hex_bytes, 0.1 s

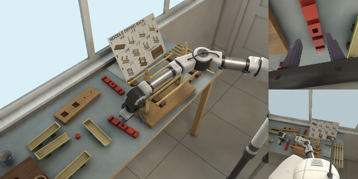R -37 1002 754, -20 97 16, -62 1 -79, 48. Base. Camera 1100, 0 72 69, 100 0 0

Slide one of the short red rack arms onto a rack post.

7F781485080080080090F800800800
